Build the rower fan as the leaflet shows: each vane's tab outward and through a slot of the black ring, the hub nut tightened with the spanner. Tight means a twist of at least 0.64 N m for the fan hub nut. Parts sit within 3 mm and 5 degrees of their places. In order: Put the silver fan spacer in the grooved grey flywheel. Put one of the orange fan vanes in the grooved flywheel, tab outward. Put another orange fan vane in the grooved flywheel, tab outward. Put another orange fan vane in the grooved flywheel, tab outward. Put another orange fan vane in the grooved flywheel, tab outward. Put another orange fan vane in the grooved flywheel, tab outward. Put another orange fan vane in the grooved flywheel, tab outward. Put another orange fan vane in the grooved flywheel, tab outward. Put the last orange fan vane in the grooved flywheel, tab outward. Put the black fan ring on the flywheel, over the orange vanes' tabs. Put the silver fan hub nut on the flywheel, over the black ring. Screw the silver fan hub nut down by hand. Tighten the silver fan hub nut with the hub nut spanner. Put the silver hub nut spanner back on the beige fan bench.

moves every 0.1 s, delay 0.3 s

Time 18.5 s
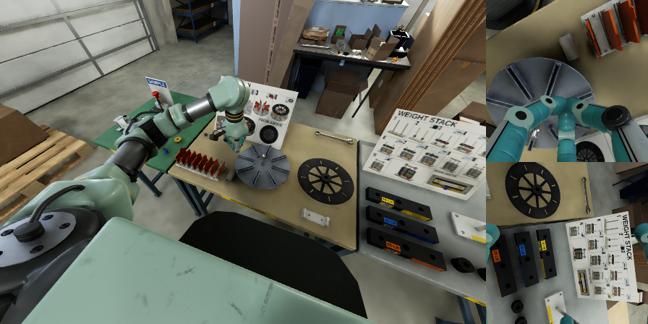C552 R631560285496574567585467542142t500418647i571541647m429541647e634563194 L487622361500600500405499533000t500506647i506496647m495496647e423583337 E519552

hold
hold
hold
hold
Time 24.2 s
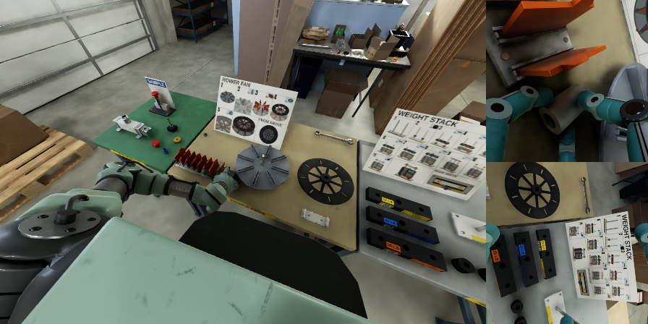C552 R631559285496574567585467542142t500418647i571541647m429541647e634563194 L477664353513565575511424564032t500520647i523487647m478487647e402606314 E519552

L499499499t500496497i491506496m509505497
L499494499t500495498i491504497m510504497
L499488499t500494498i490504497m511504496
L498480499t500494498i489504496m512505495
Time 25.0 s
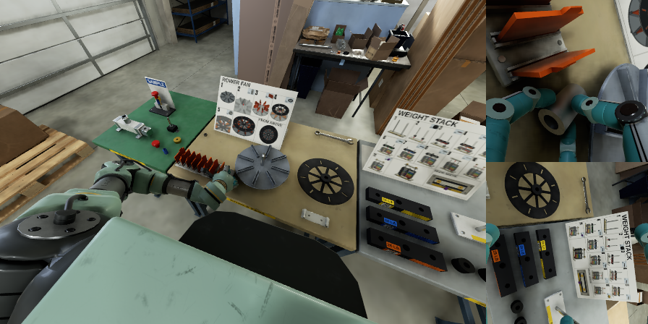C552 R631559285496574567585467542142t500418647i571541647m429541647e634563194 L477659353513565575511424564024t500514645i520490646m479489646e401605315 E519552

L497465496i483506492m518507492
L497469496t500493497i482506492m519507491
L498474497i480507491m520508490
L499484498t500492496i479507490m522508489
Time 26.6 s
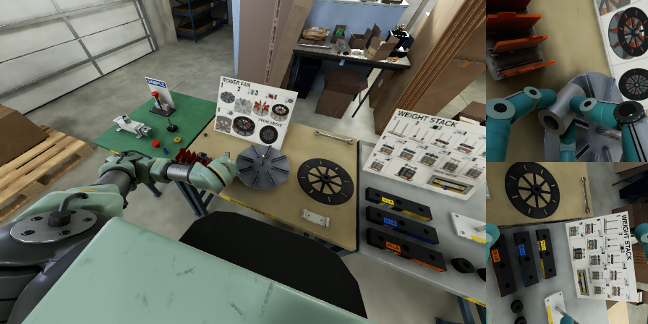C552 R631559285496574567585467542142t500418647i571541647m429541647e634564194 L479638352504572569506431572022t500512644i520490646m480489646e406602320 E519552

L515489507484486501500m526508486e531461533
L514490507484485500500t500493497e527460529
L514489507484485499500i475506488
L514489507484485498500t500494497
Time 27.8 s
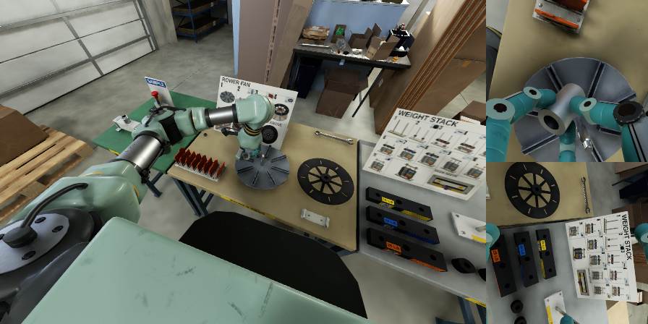C552 R631559284496574567585467542142t500418647i571541647m429541647e634563194 L496629359484598510456484588022t500512644i520490646m480489646e436579340 E519552

L513491507487485492500m527507486
L513491507487486491500t500496498
L513491508488485490500
L513492507488485490500
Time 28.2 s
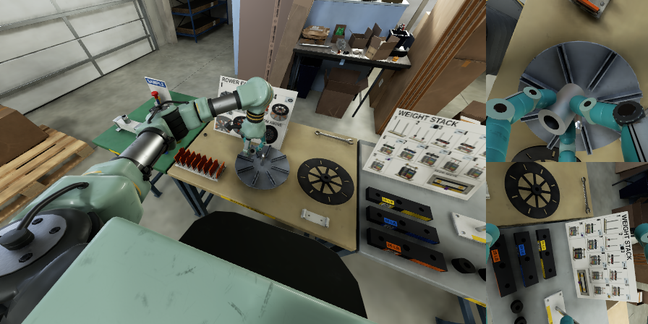C552 R631559284496574567585467542142t500418647i571541647m429541647e634563194 L502625362495599488438506578022t500512644i520490646m480489646e441576341 E519552

L514494507489485489500
L514496507489486489500
L513498507490486488500i475504488m527507485
L511502506491486489500t500497498e505514495
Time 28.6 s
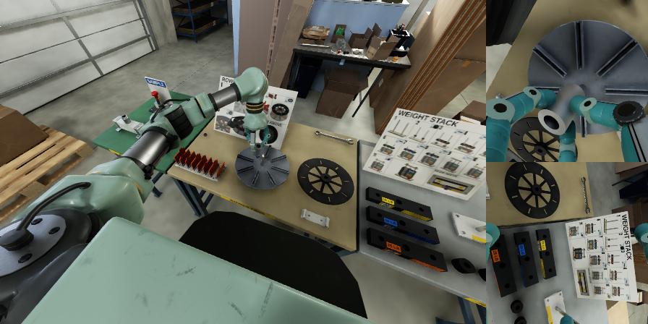C552 R631559284496574567585467542142t500418647i571541647m429541647e634563194 L508623364509596474427524564022t500512644i520490646m480489646e443576341 E519552

L508506504493487489500
L503511502495491492500t500497499
L500513500
L499509499499498498500
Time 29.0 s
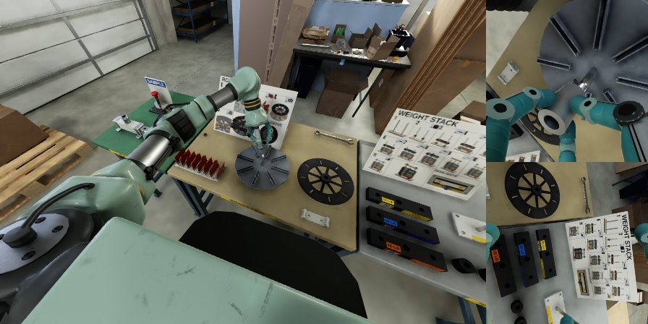C552 R631559284496574567585467542142t500418647i571541647m429541647e634563194 L513623367528590466422542546022t500512644i520490646m480489646e445579341 E519552

Li474504488
hold
hold
L498499499
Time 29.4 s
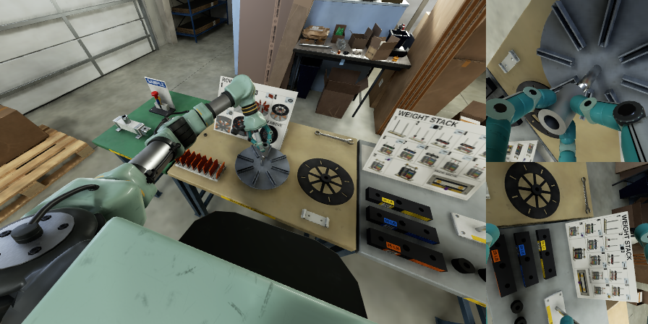C552 R631559284496574567585467542142t500418647i571541647m429541647e634564194 L515627367535587465422548540022t500512645i520490646m480489646e444584339 E519552

Lt500497499
hold
L499498499500502500500
L499498500501505501500
L500497500501509501500
L500498501502514501500t500498499
L500498502502516501500
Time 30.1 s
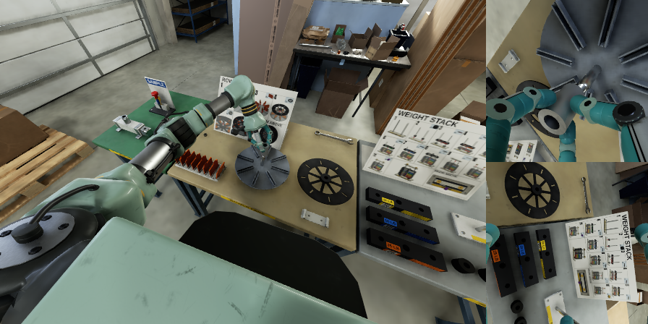C552 R631559284496574567585467542142t500418647i571541647m429541647e634564194 L514627367535587464422548540022t500512645i520490646m480489646e444584339 E519552

L500498502502516501500
L499499501502514501500
L499499501502511501500
L499502500
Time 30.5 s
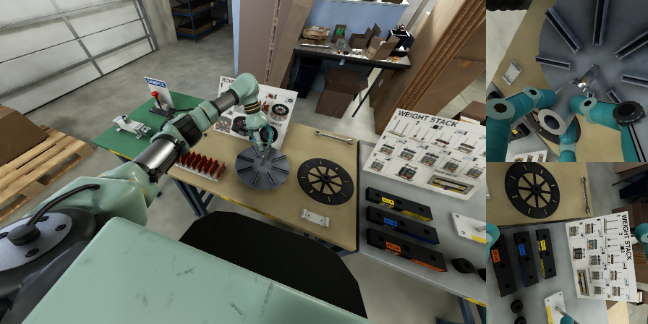C552 R631559284496574567585467542142t500418647i571541647m429541647e634564194 L515627368528588461428546552022t500513645i520490646m480489646e450582339 E519552

L499504499501503500500
L498506499i474503487
L498507499
L498505499
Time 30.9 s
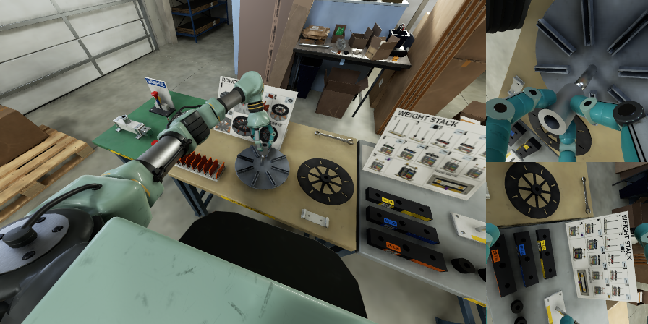C552 R631559284496574567585467542142t500418647i571541647m429541647e634564194 L515628369521589459436544563022t500513645i520490646m480489646e455579340 E519552

L499503498
hold
hold
hold
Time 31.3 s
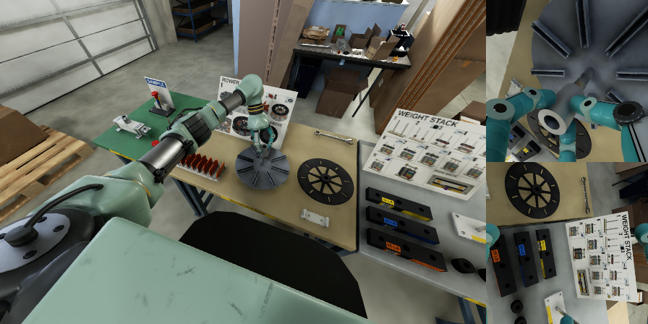C552 R631559284496574567585467542142t500418647i571541647m429541647e634564194 L515630369521589459437544564022t500513645i520490646m480489646e456581339 E519552

hold
hold
L498498499
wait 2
L498500499500500501500
L499504499
L499507498499500501500
L499511498
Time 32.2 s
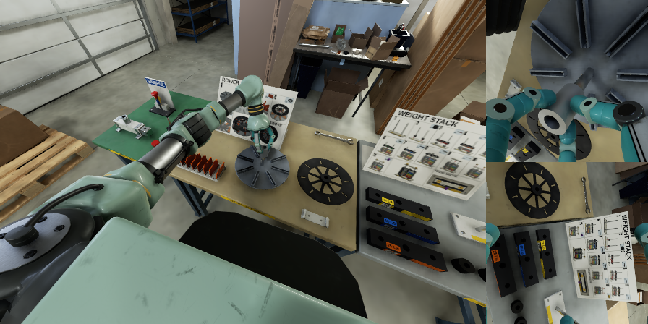C552 R631559284496574567585467542142t500418647i571541647m429541647e634564194 L515631369521589460437544564022t500513645i520490646m480489646e456581339 E519552

L498515499
L498520499
L498523498
L499523498501500500500i474504487
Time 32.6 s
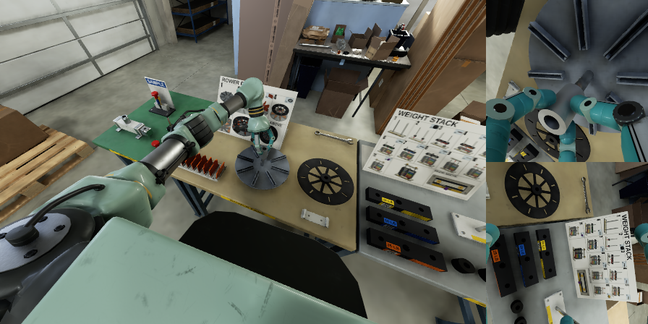C552 R631559284496574567585467542142t500418647i571541647m429541647e634564194 L515634369520589459436544564022t500512645i520490646m480489646e458582338 E519552

L498522499
L498519499
L499515498
L499510498
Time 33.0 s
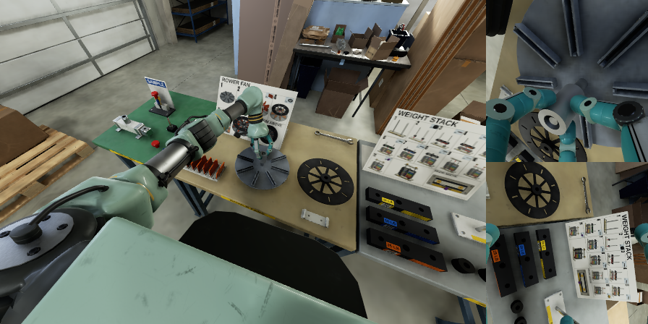C552 R631559284496574567585467542142t500418647i571541647m429541647e634564194 L515642369520589459436544564022t500512645i519490646m480489646e460585337 E519552

L498505498
hold
hold
Lt500499499i482507491m521505490
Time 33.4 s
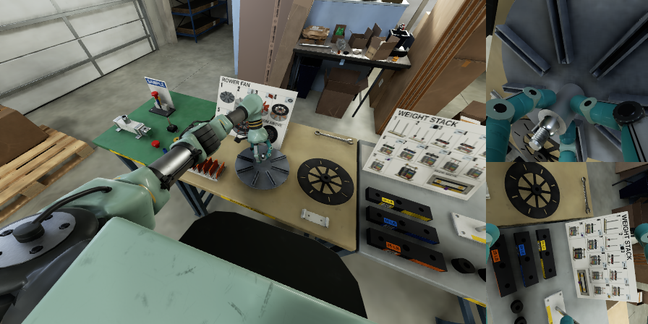C552 R631559284496574567585467542142t500418647i571541647m429541647e634564194 L515649369519589459436543564022t500512645i519490646m480489646e462587335 E519552

Lt500499500i493501498m508502498
L498498499t500501500i500499500m499500500
Lt500502500i501498500m498499500
Lt500504500i502498500m498498500
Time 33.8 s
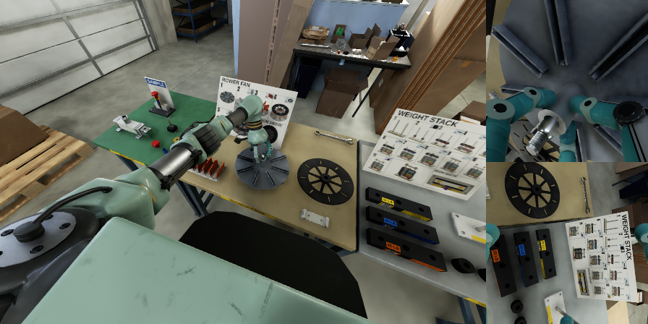C552 R631559284496574567585467542142t500418647i571541647m429541647e634564194 L515649369520589459436543564023t500513645i520490646m480489646e462588335 E519552

Lt500505500i503498499m497498499
Lt500516501i510493500m490493500
Lt500516501i509494500m491494500
Li505496501m495496501
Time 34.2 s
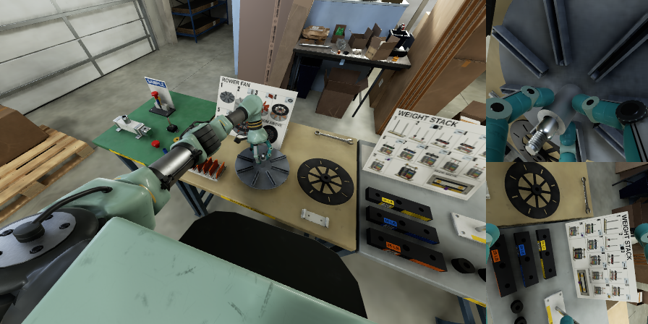C552 R631559284496574567585467542142t500418647i571541647m429541647e634564194 L515649369519589459436543564029t500516645i522489646m477488646e462587335 E519552

Lt500506501i500499501m501500501
Lm502501500
Lm502501500
L499496498
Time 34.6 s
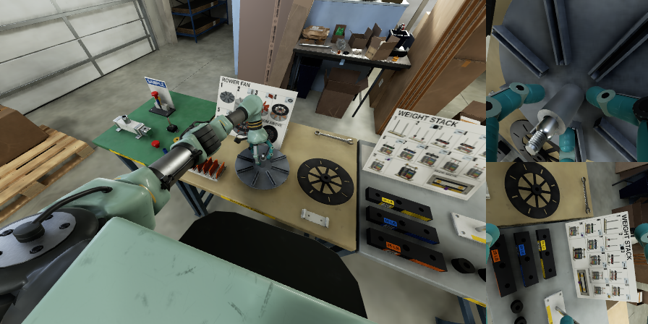C552 R631559284496574567585467542142t500418647i571541647m429541647e634564194 L515649369519589459436543564052t500532646i530483647m469482647e462587335 E519552

L499485498
L498471499
L494458500503498499500
L487452499505496498500t500496500i497502500m503502500
L470456500508494497500t500496499i494504498m505503499
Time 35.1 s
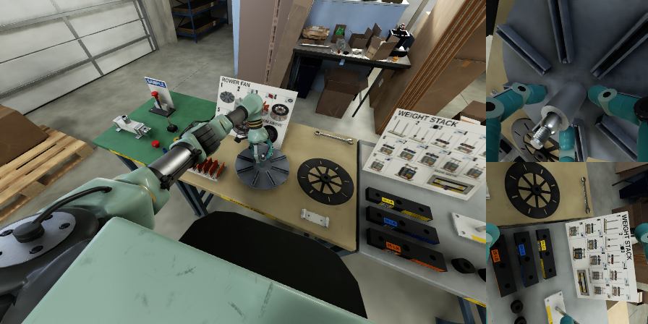C552 R631559284496574567585467542142t500418647i571541647m429541647e633564194 L515647369519589459436543564051t500533647i529483647m471483647e462587335 E519552

L454465501510492497500t500497500i496502500m503502500
L441478503512491497500t500498500i499501500
L437488503512491497500t500495499i495503498m505503498
L436496503512492497500t500497500i497502500m502501500
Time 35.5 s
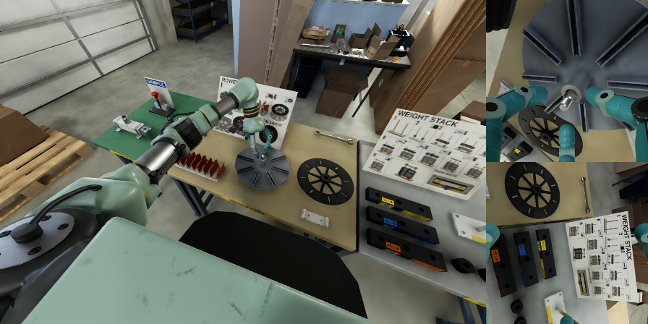C552 R631559284496574567585467542142t500418647i571541647m429541647e633564194 L508631369523592468434539564044t500530646i525485646m474485646e448585338 E519552

L436501504512492498500t500496500i496502500m504502500
L436504504513492498500t500497501i498501501m502501501
L436506504513491498500t500496501i497502501m503502501e444511468
L436509504513491499500t500496500i496502500m504502500e448511465
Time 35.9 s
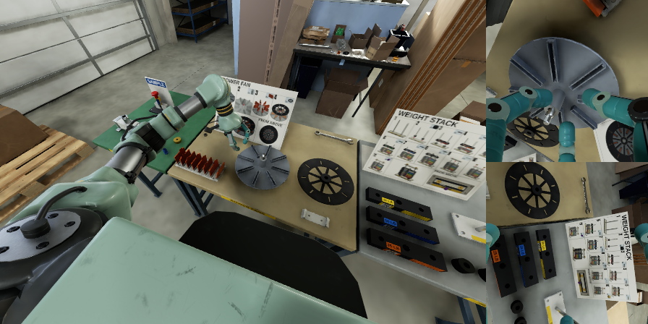C552 R631559284496574567585467542142t500418647i571541647m429541647e634564194 L486627371529595486428531561036t500526646i522487646m477487646e421586335 E519552

L436511504513491499500t500495500i496502500m504502500e452508463
L436511504513491500500t500498499i497501499m502501499e453503461
L437511504513491500500t500493497i491505496m508505496
L438513504513491501500t500498499i498502499m502501499
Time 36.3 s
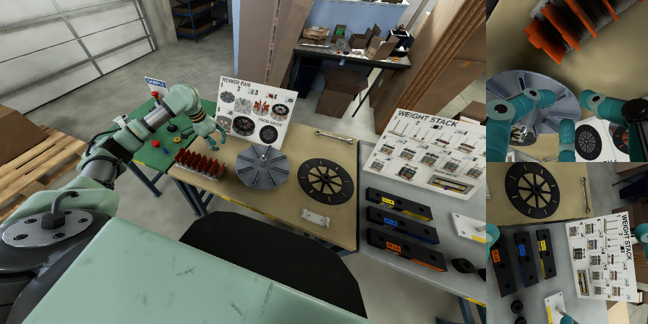C552 R631559284496574567585467542142t500418647i571541647m429541647e634563194 L463630374532595506421523557028t500522647i519489647m481489647e399590323 E519552

L438514504513491501500t500494498i493505497m507504497
L438515504513491502500t500492497i490506495m510506495
L439516503513491502500t500502502i503498502m498499502e470490462
L445517503513492502500e476492466
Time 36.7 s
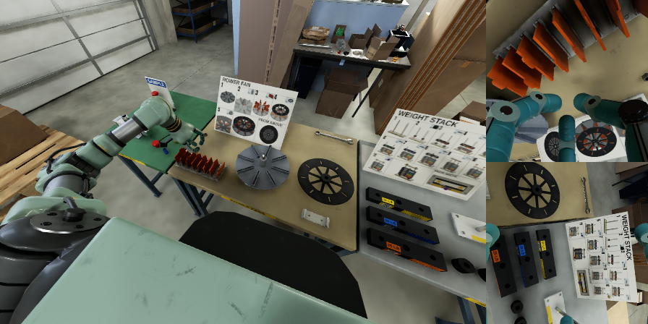C552 R631559284496574567585467542142t500418647i571541647m429541647e634564194 L440635376530592525415514551016t500517645i513493645m486492644e382590308 E519552

L452518503511493502500t500507503e483496472
L467519502508495502500
L481517500505496501500
L493511499
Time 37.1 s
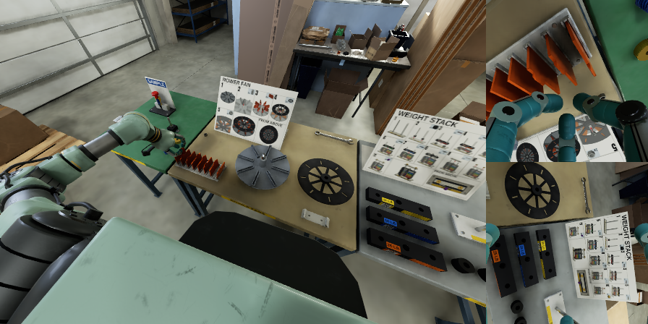C552 R631559285496574567585467542142t500418647i571541647m429541647e634563194 L419641379524587542410504543017t500517646i513492646m486492645e370586294 E519552

L497504499
hold
hold
hold
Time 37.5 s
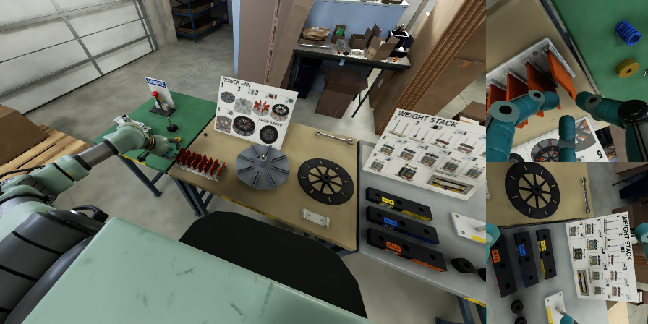C552 R631559285496574567585467542142t500418647i571541647m429541647e634563194 L412647379521585549408501539021t500519647i516491646m484491646e367586289 E519552

hold
L500499499
L501499499
hold
L501499499
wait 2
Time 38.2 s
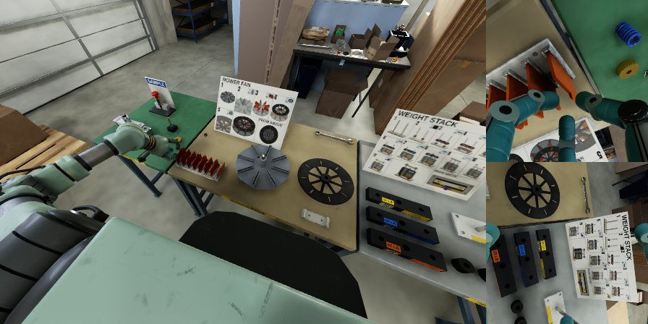C552 R631559285496574567585467542142t500418647i571541647m429541647e634563194 L412647379521585549408500539021t500519647i516491646m484491646e367587288 E519552

hold
L502505503501500500500
L504511507
L504517508501501500500
L502518506t500496500i497502500m503502500
L500517503t500495500i496502500m504502500
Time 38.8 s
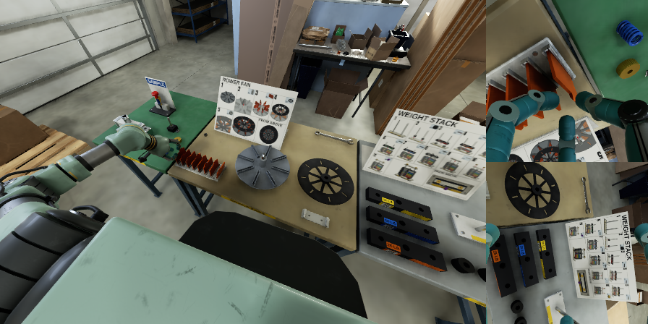C552 R631559285496574567585467542142t500418647i571541647m429541647e634563194 L412648380521585549408500539021t500519647i516491646m484491646e368587289 E519552

L499515501t500495500i496502500
Lt500495500i496502500m504502500
Lt500495500i496502500m504502500
L500499499t500495500i496503500m504502500
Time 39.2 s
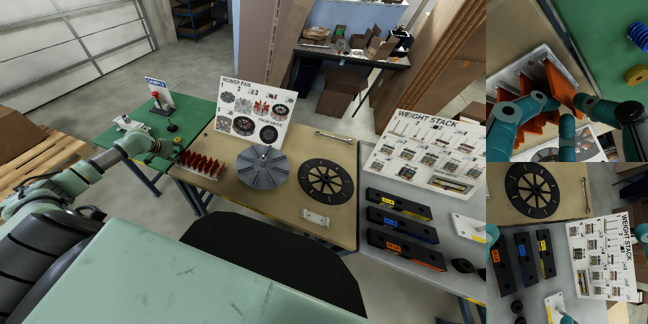C552 R631559285496574567585467542142t500418647i571541647m429541647e634563194 L413655382521584549408500540015t500515647i513492647m487492646e371594290 E519552

Lt500500499i495503500m504503500
Lt500501500i495504500m500501500
L499497499i494504499
L499487499500499500500t500493497i493505495m506504496
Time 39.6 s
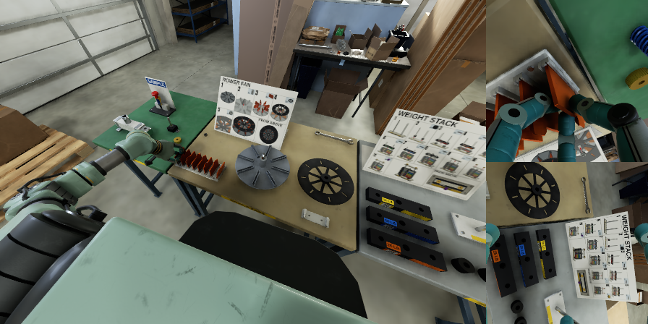C552 R631559285496574567585467542142t500418647i571541647m429541647e634563194 L413657383521584549408500540007t500511647i510494647m490493647e372595290 E519552

L501473499500497500500t500484492i484510487m518510489
L506457499501494500500t500476486i476515478m526515480e493483505
L513447499501491500500t500476485i475516477m526515478e495482508
L524445500502489500500m525515479e502489514
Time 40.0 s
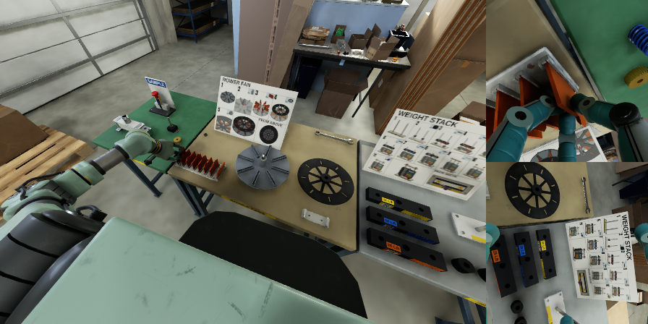C552 R631559285496574567585467542142t500418647i571541647m429541647e634563194 L413654382521584549408500539003t500512647i506496647m492495646e372594290 E519552

L535450500501488500500e511498522
L547461500501488499500e524512530
L554471501501488499500e534521535
L559481501501488499500e545527538
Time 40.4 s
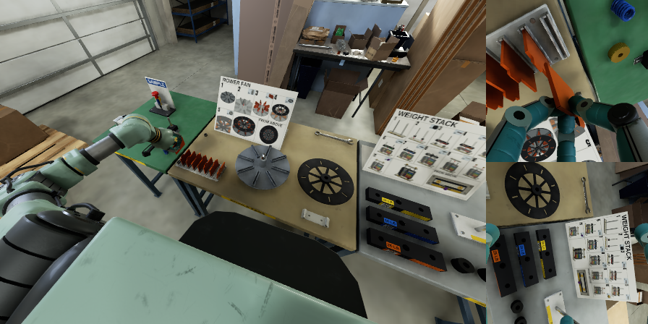C552 R631559285496574567585467542142t500418647i571541647m429541647e634564194 L419636383515584553404499528000t500510646i505496645m494496645e370588292 E519552

L561488501502488500500
L562493500502488500500
L563498500502488500500
L563501500501487500500
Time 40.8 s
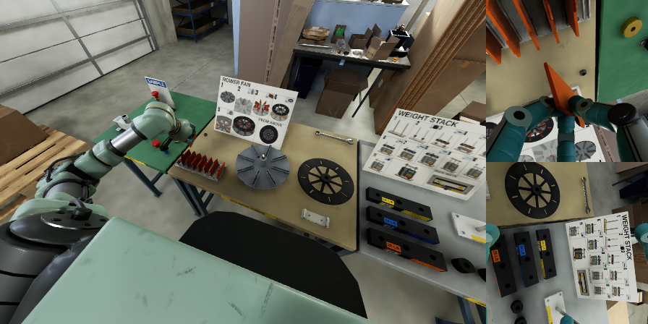C552 R631559285496574567585467542142t500418647i571541647m429541647e634563194 L439626383507583555401500513000t500510646i505496645m494496645e381594304 E519552

L563504501501487500500e572522526
L562506501502488500500e574520520
L562508500502488500500
L561508500502488500500
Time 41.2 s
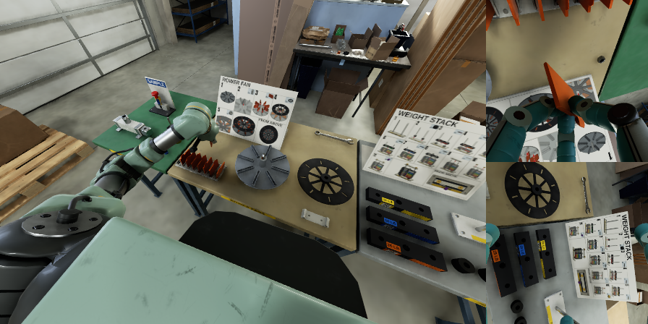C552 R631559285496574567585467542142t500418647i571541647m429541647e634563194 L462626384498582557400499497000t500510646i505496645m494496645e402603317 E519552

L561508500502488500500
L560511500501488500500
L559513500501488500500
L553515500502489500500
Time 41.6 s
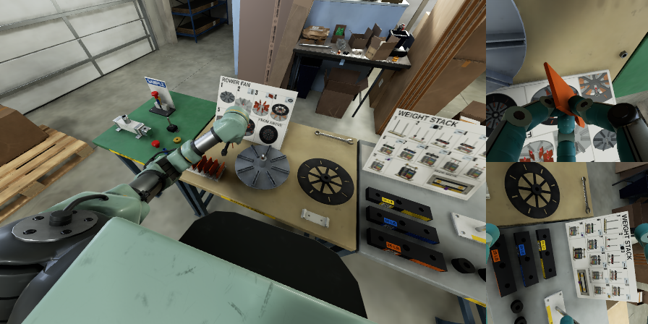C552 R631559284496574567585467542142t500418647i571541647m429541647e634563194 L485629384489581558402499482000t500510646i505496645m494496645e429609323 E519552

L543517500502491500500
L526519500501494500500
L511519500
L501512499
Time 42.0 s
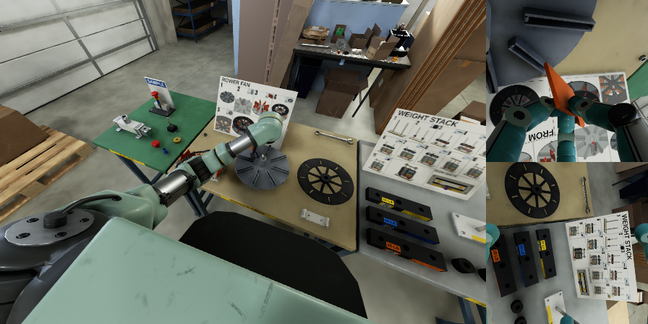C552 R631559284496574567585467542142t500418647i571541647m429541647e633563194 L506635385480580557406499467000t500510646i505496645m494496645e454610323 E519552

L498505499
hold
hold
hold
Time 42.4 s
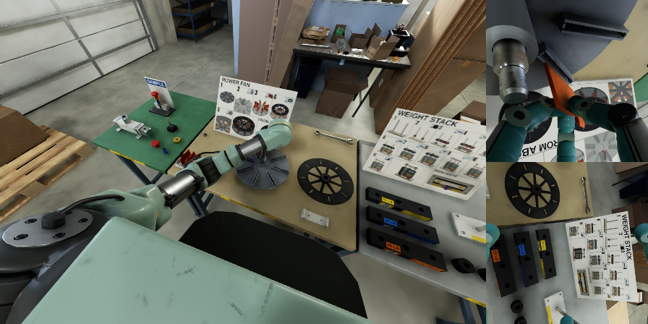C552 R631559284496574567585467542142t500418647i571541647m429541647e633563194 L511641385477579556407499463000t500510646i505496645m494496645e461609322 E519552

L500499499501499500500
L499501498502498502500
L499503497
L499505498502499502500
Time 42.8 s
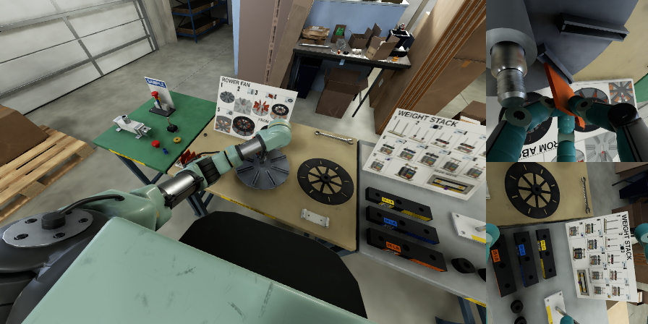C552 R631559284496574567585467542142t500418647i571541647m429541647e634563194 L511641385477579556407499464000t500510646i505496645m494496645e461609322 E519552

L499505499
L499504498
L499503497
L499501497499500499500
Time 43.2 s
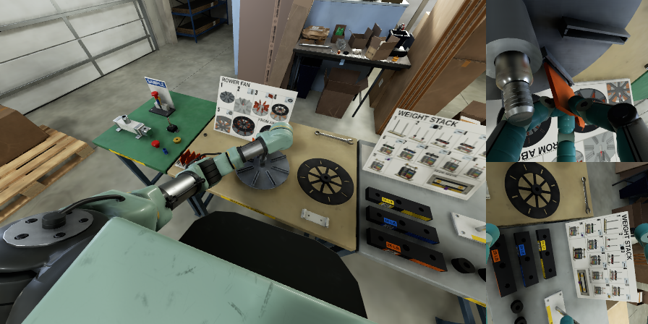C552 R631559284496574567585467542142t500418647i571541647m429541647e634563194 L511643385474577558408498462000t500510646i505496645m494496645e462610322 E519552

L499501498497500499500
L499501499495500498500
L498503501495500498500
L498503502495500497500
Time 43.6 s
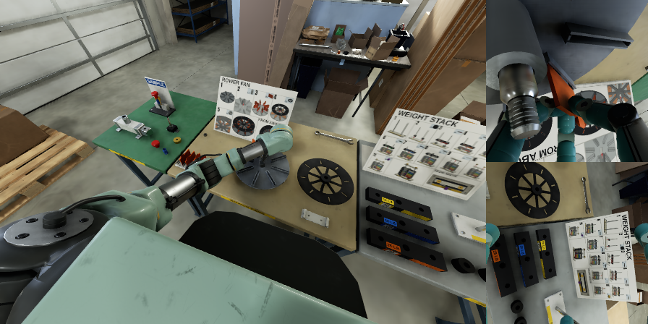C552 R631559284496574567585467542142t500418647i571541647m429541647e634563194 L511644384475578558408498462000t500510646i505496645m494496645e462610321 E519552

L498503502496500498500
L498502501
L499502500
hold
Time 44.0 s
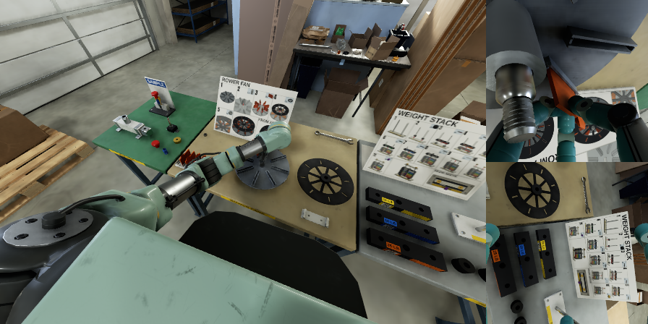C552 R631559284496574567585467542142t500418647i571541647m429541647e634563194 L511646385477582552408498462000t500510646i505496645m495496645e462609322 E519552

hold
L499499499
hold
hold
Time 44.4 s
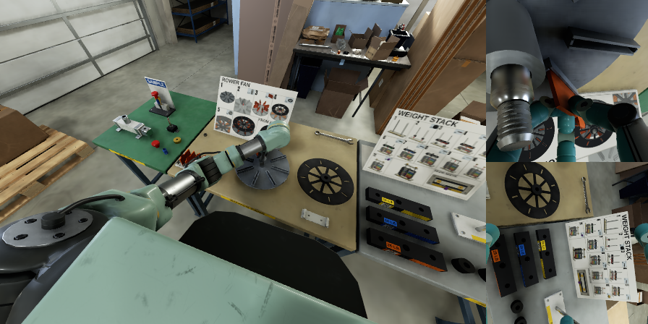C552 R631559284496574567585467542142t500418647i571541647m429541647e634563194 L511647385477582552408498462000t500510646i504496645m494496645e462609322 E519552

Lt500488494i487509491m513508491
L500498499t500501500i499500500m501500500
Lt500501500i501499500m499499500
L500496499t500502500i502499500m498499500e501495504
L499486500t500503499i503499499m497499499
L496475500t500507499i508496500m494497500
L488467498t500507500m493497501
